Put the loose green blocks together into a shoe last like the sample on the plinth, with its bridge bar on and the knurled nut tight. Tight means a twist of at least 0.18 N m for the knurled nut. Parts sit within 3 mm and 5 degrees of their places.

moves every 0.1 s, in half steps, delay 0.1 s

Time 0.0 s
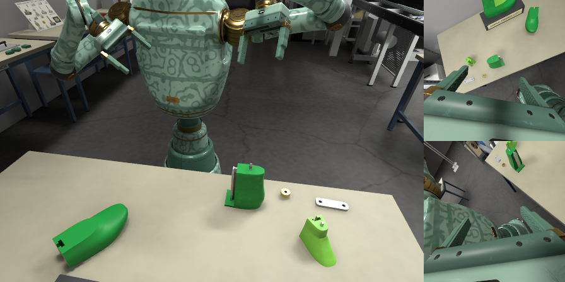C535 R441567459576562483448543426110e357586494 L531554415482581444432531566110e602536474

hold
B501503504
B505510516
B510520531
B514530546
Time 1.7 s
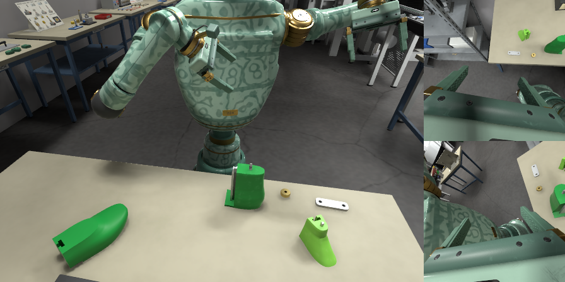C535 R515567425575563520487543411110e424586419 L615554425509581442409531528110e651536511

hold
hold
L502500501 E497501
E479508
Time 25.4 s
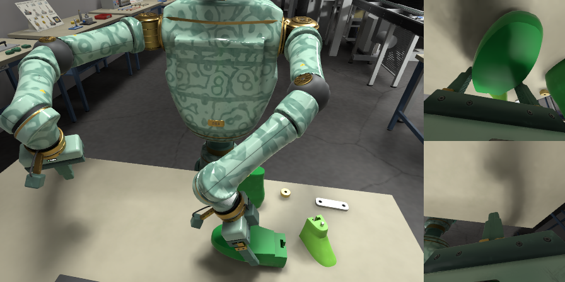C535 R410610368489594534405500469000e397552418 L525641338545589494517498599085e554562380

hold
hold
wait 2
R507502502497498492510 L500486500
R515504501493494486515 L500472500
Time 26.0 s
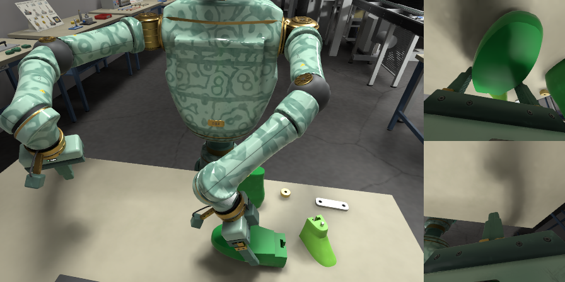C535 R410610368489594533405501468000e397552418 L525641339545589494517498599085e554562380

R525510499486488473500 L500454500
R536514499480482463517 L497440503e517468494
R547518500474476452500 L494434502500500504500e521466492
R557520498467472444518 L487440505502502510500e523464494
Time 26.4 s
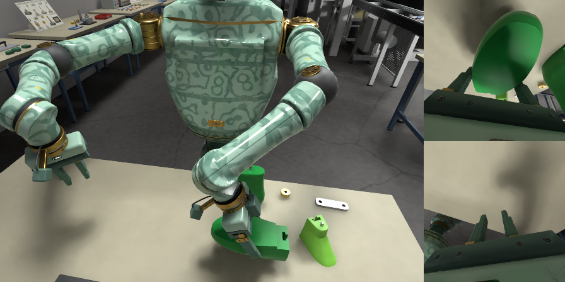C535 R416612367507597523411516458032e393556423 L525632338544589494517498598085e556557379

R563520496458472439500 L470456511506502528500
R563518498454472438518 L449474517510504543500
R563514496448472440500 L439488520511506553500
R563514496445474444518 L436496522513506559500
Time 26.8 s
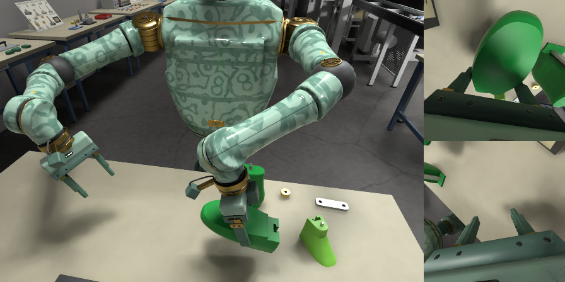C535 R430617366548587496436532430068e385571438 L515624341518598498521498598085e567554378

R563512498444476446500 L434498522514506561500
R561510499442478447514 L434498522514506561500
R553508500442484453500 L432496525516506560500
R547508500447488460506 L432494525516506560500
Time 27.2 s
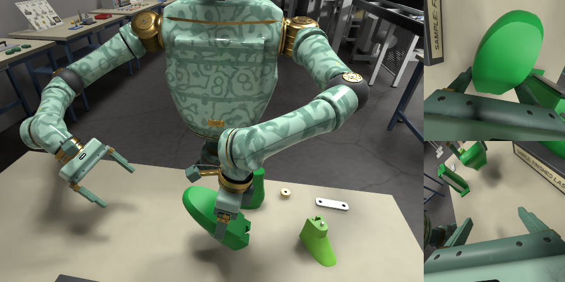C535 R442619365577559476458518411100e385584449 L501624345475597508526499597085e576564379

R536506499458492468500 L432492525517508562500
R526504501470496477504 L436492524518506561500
R517502500479498484500 L436490524520506559500
R511500502485498488500 L439490525519506557500
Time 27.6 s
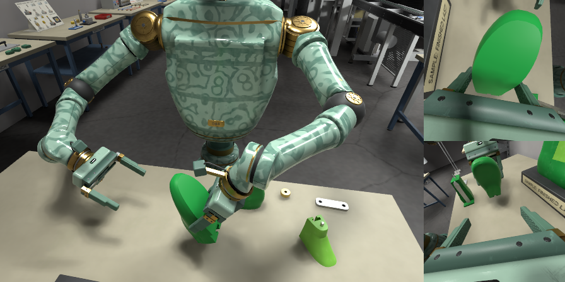C535 R448620365586540468464504407110e388591453 L489623349442579519531499595085e579574382

R507500502 L448496521518506553500
L461504516515504546500
L474506512511502534500
L485506510508502523500
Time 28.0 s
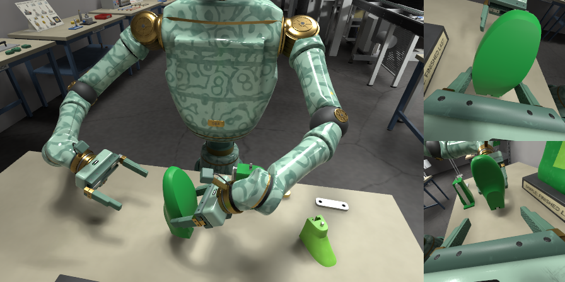C535 R449620364588535467465501406110e390594454 L479623353419551530535500594085e574588388

L492502507505502513500
L495502504503500508500
L498498501502500506500
hold
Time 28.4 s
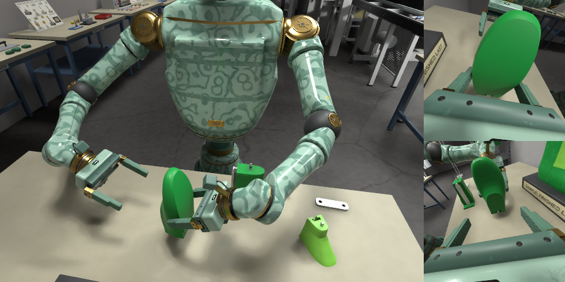C535 R449620365588535467465501406110e390594454 L478624353416545532536500593085e572590389

L501496502
hold
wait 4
R500498504
hold
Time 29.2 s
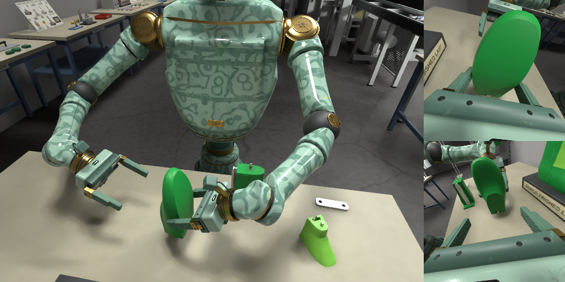C535 R449620365588535467465501406110e390594454 L478624353416544532536500593085e572590389

hold
hold
L501500502501500504500
L503506501503500508500
L503514501504500511500
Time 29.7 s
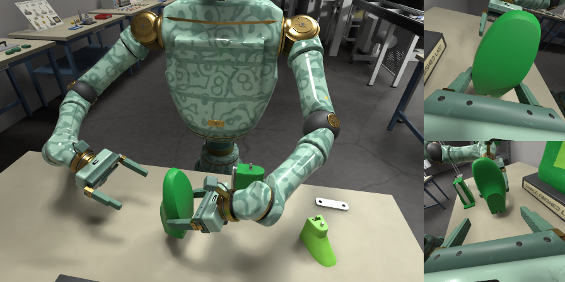C535 R449620365588535467465501406110e390594454 L478625353415542532536500593085e572591390

L503516501503500514500
L503514501502500510500
L503510501
L501510502501502502500
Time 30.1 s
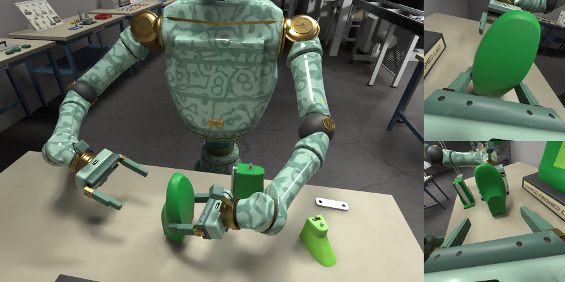C535 R449620365588535467465501406110e390594454 L478629353413537533536501593085e570593391

L501508502
L500508500
L500506500
L501502502
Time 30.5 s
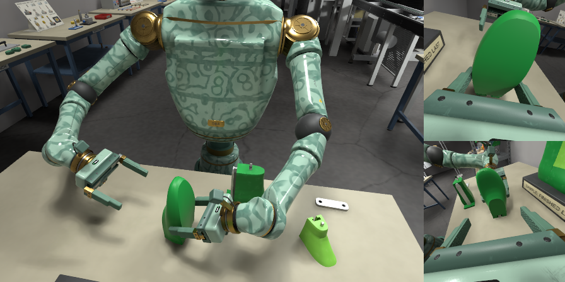C535 R449620365588535467465501406110e390594454 L478631353413537534537501593085e568593391

hold
hold
L501498502500500500525
hold
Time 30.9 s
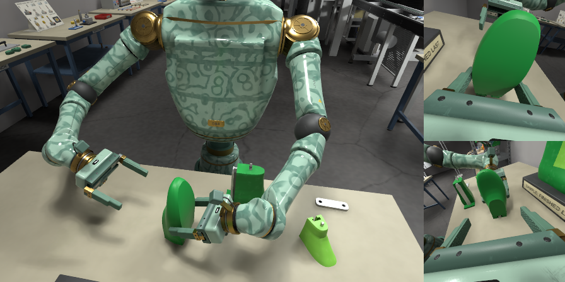C535 R449620365588535467465501406110e390594454 L478632353413536534537501593086e568593391

hold
hold
hold
hold
R509502497497500499500 L511496496
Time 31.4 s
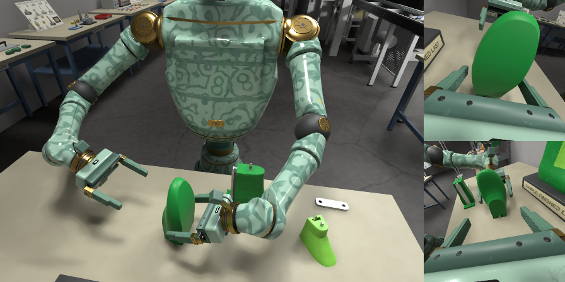C535 R449620365588535467465501406110e390594454 L478631353413536534537501593110e568593391

R522508490 L523490492
R536516482 L543482484
R546518479 L558474479499500498500
R542516480497502499500 L577466478489502493500
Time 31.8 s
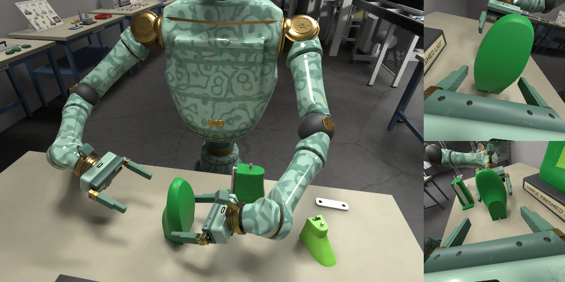C535 R453622363588534467465500406110e392596452 L483630351413537534537501593110e571592391

R531512486 L587460483475504486493
R519508493 L595458491458510473500
R511504496 L597460498446516464490
L601470503442520458500e594440506
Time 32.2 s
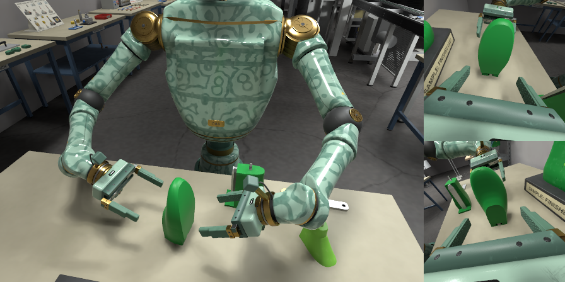C535 R460625359588533466464500407110e397599448 L503621348421555527541516590098e594583390

L606482504443522455495
L610494504444526452500
L613502505445528450495
L615506505449530448500
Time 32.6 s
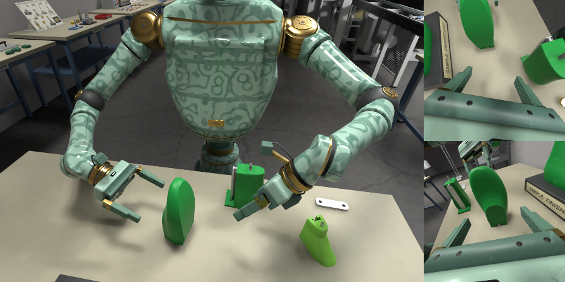C535 R460626359588533466464500407110e397599448 L522618349443581511559532574094e607574392

L617506504455532446496
L612508503458532445500
L606510504463532446497
L591510503471526451500
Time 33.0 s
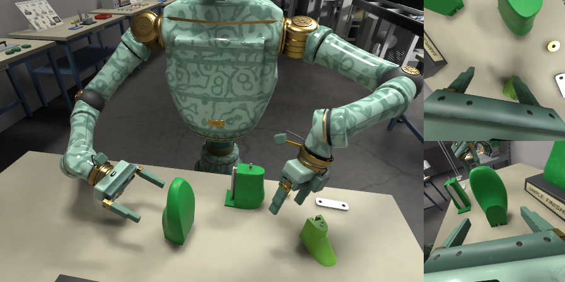C535 R460626359588533466464500407110e397599448 L548620350481597485586524545081e620561398

L573508503478520459500
L554508501484516469500
L536506499490512478500
L522504501494506485500
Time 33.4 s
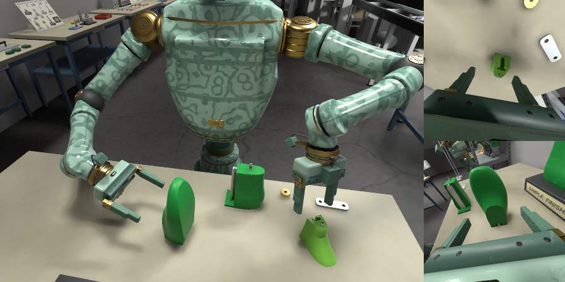C535 R460626359588533466464500407110e397599448 L561622350501596473595507531082e623558400

L513500500497502491500
hold
hold
hold
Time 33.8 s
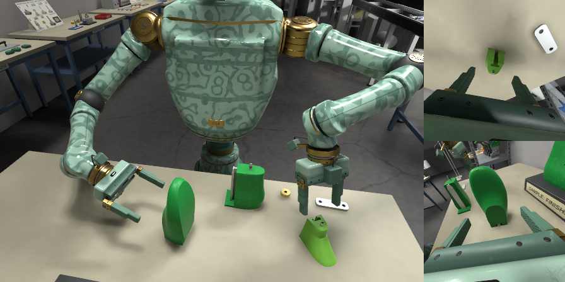C535 R460626359588533466464500407110e397599448 L564623350508595470596501528082e623557400

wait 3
R508502497
R515504494
R528510490
R539514485
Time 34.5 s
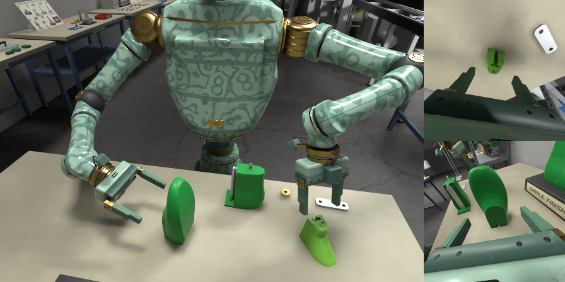C535 R462626359588533466464500407110e398600448 L564623350508595470596501528082e623557400

R551518481
R556520479
R554520480
R545516483
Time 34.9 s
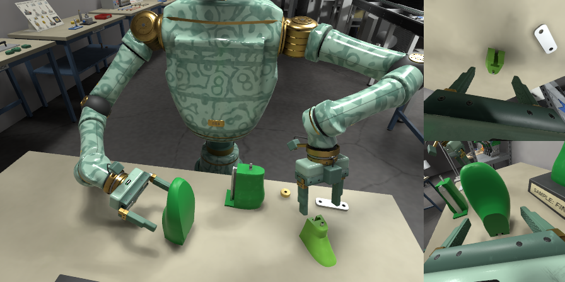C535 R471630355588533466464500407110e404603443 L564623350508595470596501528082e623557400

R532510488
R523508494
R517506494
R515504494
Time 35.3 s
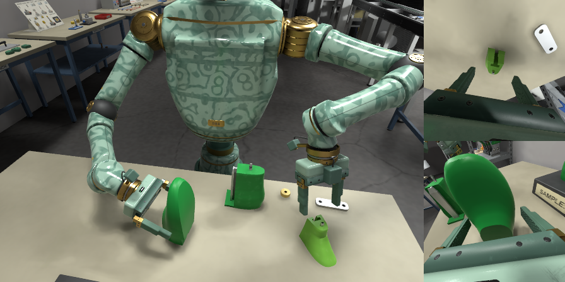C535 R479633352588533466464500407110e409604439 L564623350508595470596501528082e623557400

R509502497
hold
hold
R501500502500500500460
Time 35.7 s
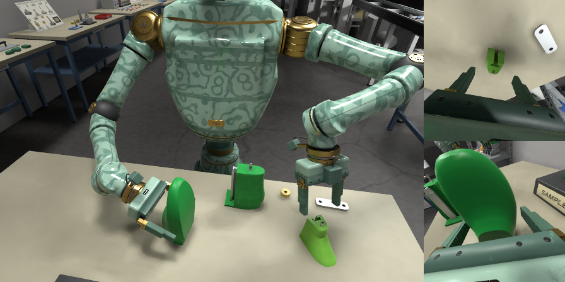C535 R481634351588533466464500407110e411605438 L564623350508595470596501528082e623557400

R501500502500500500460
R500500500500500500460
R498498501500500500490
R498498501500502500490
R500498500500500500490
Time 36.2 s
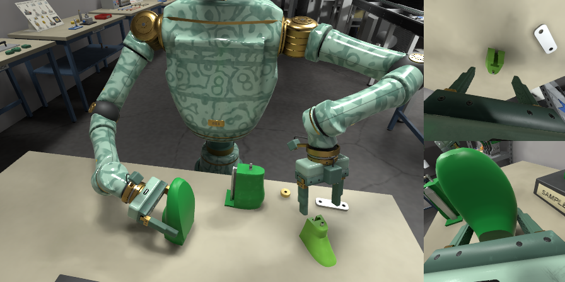C535 R481634351588533466464500407085e411605438 L564623350508595470596501528082e623558400

R500498500500500500500
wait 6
R498498501
hold
hold
R500486500
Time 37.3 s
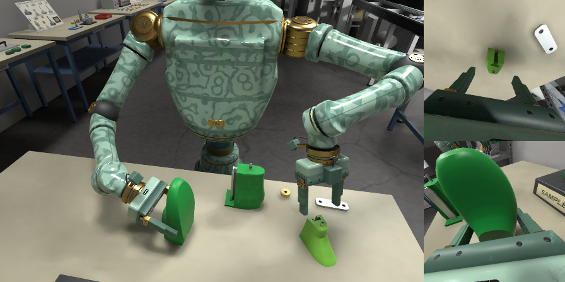C535 R481634351588534466464500407085e411605438 L564623350508595470596501528082e623557400

R500470500502502499500
R501450502514506497500
R500440506528510496500
R503440508541514496500e475472490
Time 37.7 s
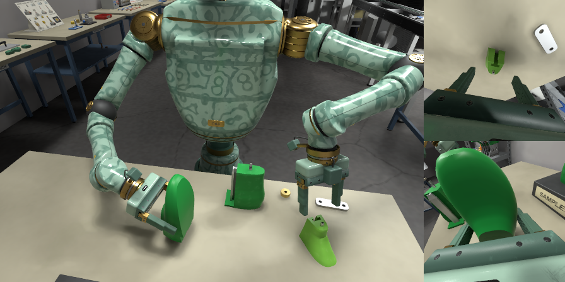C535 R481629351587535466462504408085e409603438 L564623350508595470596501528082e623558400

R503450509552520496500
R503460509556524494500 L501500502
R503466509556526494500
R503470509556526494500
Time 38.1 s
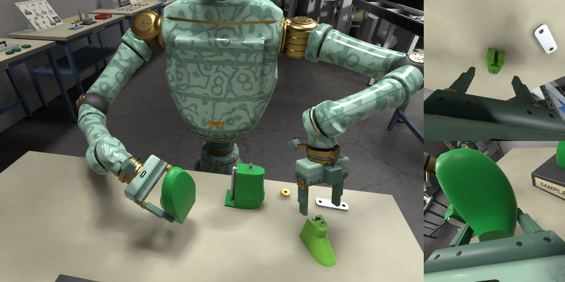C535 R482619353584544468451536421085e404597435 L564623350508595470596501528082e623558400

R504472511554528495500
R504474511554530495500
R505474513552532498500
R506474515552534498500
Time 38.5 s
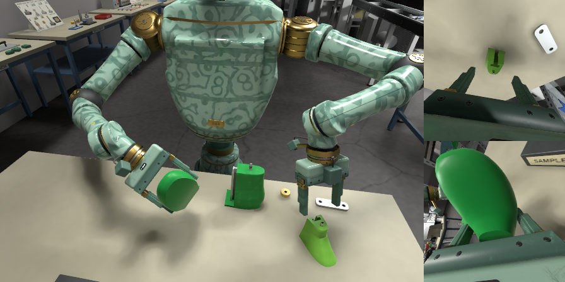C535 R482614355578555471438566458085e401591431 L564623350508595470596501528082e623558400

R506476517551534498500
R509478518551536498500
R512478521549536499500
R513480525549538501500
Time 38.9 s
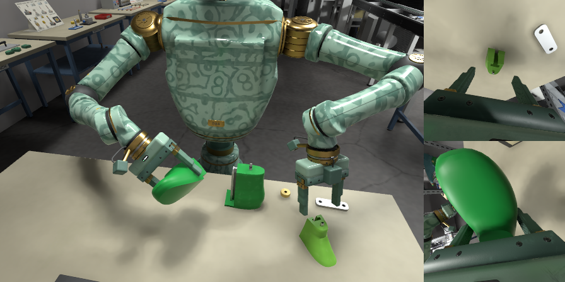C535 R484610358572564474433574496085e401588429 L564623350508595470596501528082e623558400

R515480529548540502500
R519482534546542502500
R519484535544542505500
R520484537544542505500
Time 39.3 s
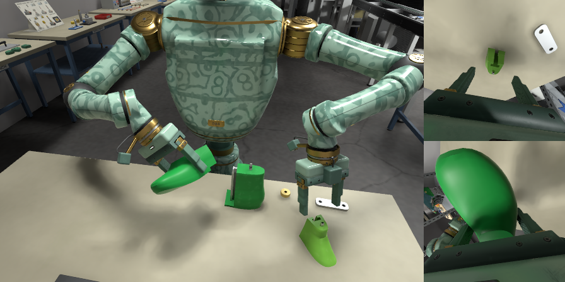C535 R488607364563574478439565546085e403584424 L564623350508595470596501528082e623558400

R522484537543544506500
R523486539541546506500
R523484539539548507500
R521484539539548507500
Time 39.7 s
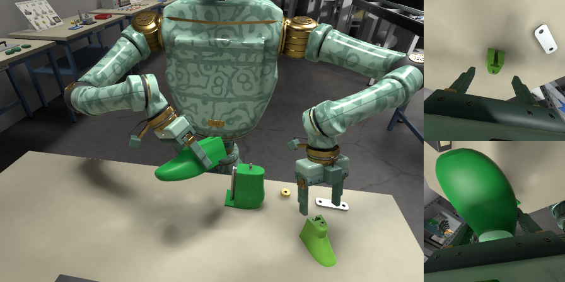C535 R492604372553583483458543580085e407582419 L564623350508595470596501528082e623558400

R520486537537548508500
R519494535535550508500
R519500535533550509500
R518506532529546509500
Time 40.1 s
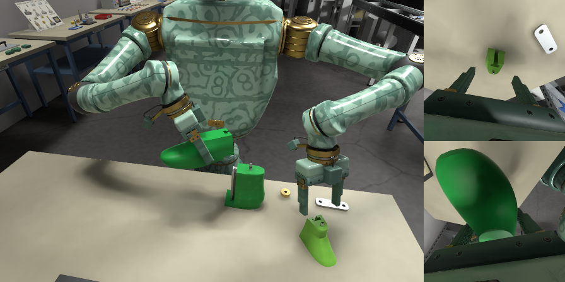C535 R496603379542590489489518598085e414580415 L564623350508595470596501528082e623558400

R513510525522538509500
R509510518515528507500
R505506513510520505500
R503502508507512502500
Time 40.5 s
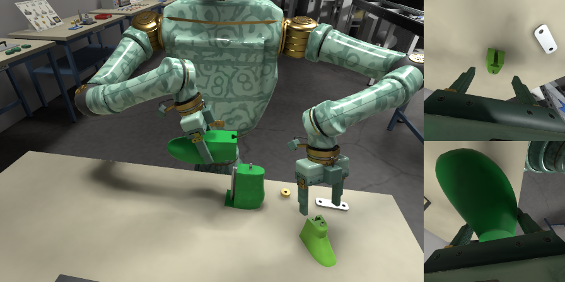C535 R499606384534594492514503599085e418581413 L564623350508595470596501528082e623558400

R502500506505506502500
R501498502503504501500
hold
hold
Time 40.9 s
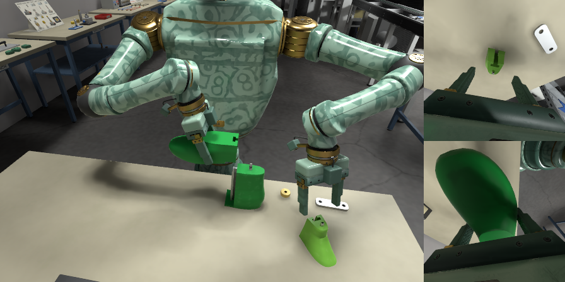C535 R499606384533594494519500598085e419581412 L564623350508595470596501528082e623558400

R499494503
hold
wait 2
R499504503
R499514503501500502500
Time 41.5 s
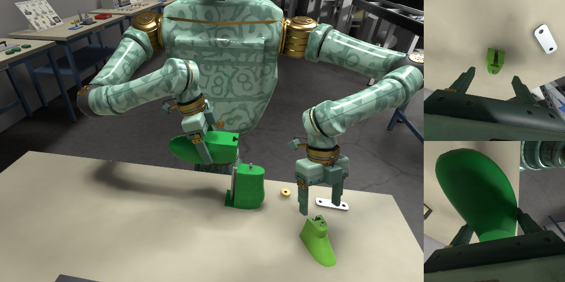C535 R499607384533594493519500598085e419581413 L564623350508595470596501528082e623558400

R501526502
R503534501501500502500
R501530502
R499520503499500503500
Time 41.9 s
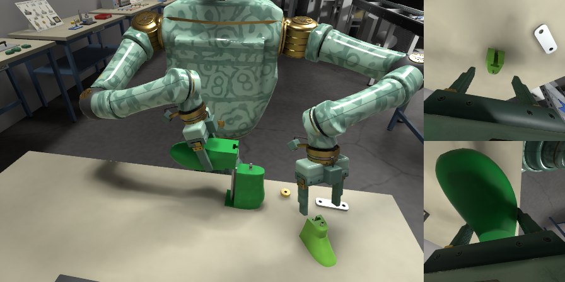C535 R499613384532595494519500598085e419584414 L564623350508595470596501528082e623558400

R499514503
R501510502
R503506501
R504502500
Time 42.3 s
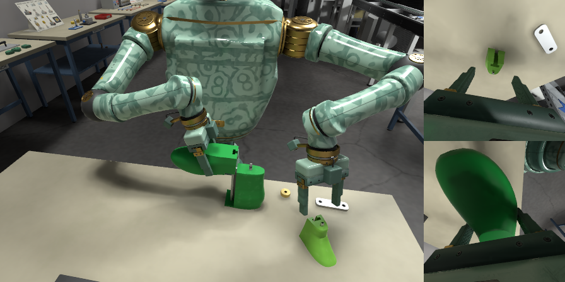C535 R499617384531595494520500598085e419586415 L564623350508595470596501528082e623558400

R503502501
R501506502
R501510502
R500514500
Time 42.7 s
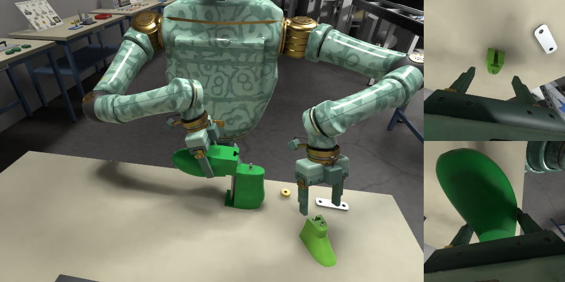C535 R500619384531595494519500598085e420587415 L564623350508595470596501528082e623558400

R500522500501500502500
R499530503e497502503
R500538504501500502500e498504505
R499544503501500502500e501512508
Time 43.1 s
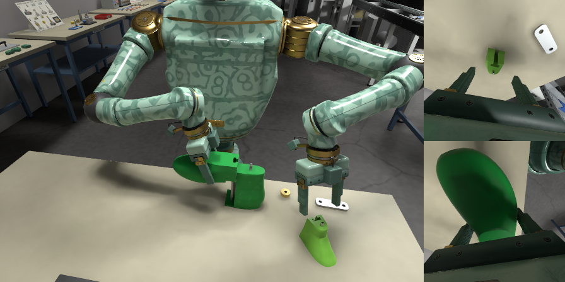C535 R500625384530595494520500598085e420589416 L564623350508595470596501528082e623558400

R501552502501500502500
R501556502
R499556503501500502500
R499554503500500504500
